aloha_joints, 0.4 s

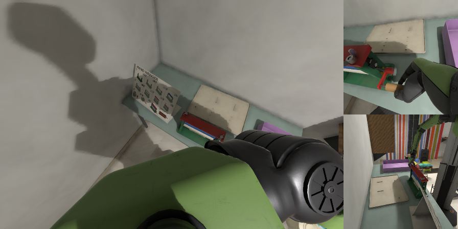R joints -63 49 86 15 120, 101 -397 113, 24 68 -69, 60 -67 -45, 8, tips 16 30 124, 16 61 125, 7 45 63, -10 43 56. Torso joints 896. Base. Camera 109 -18 870, 42 -13 -90, -29 -96 0
[-1.105, 0.855, 1.497, 0.261, 2.100, 0.08, 0.016, 0.030, 0.124, 0.016, 0.061, 0.125, 0.007, 0.045, 0.063, -0.010, 0.043, 0.056, 0.896, 0.000, 0.000, 0.000]

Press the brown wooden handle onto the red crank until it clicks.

[-1.102, 0.852, 1.514, 0.240, 2.099, 0.00, 0.017, 0.041, 0.121, 0.017, 0.050, 0.122, 0.007, 0.045, 0.063, -0.010, 0.044, 0.056, 0.896, 0.000, 0.000, 0.000]
